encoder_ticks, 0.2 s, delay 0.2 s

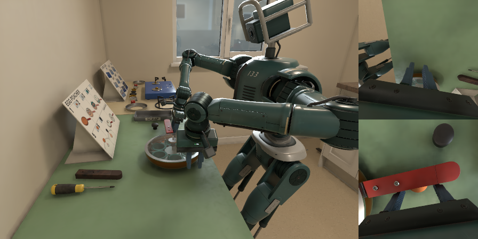R joints 106 44 -126 124 -110 61 -96, 407 -178 18, 24 0 -97, 0 -100 0, 72. L joints 116 74 -114 111 -70 80 -61, 399 309 134, -2 -26 -97, 100 -9 0, 22. Torso joints 380. Base. Camera 522 859 514, -13 -91 -38, -99 14 0
3250,2551,613,3456,795,2739,959,72,3363,2886,749,3311,1248,2962,1358,22,380,0,0,2048

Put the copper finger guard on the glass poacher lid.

3245,2549,613,3444,796,2736,953,22,3363,2886,749,3311,1248,2962,1358,22,380,0,0,2048
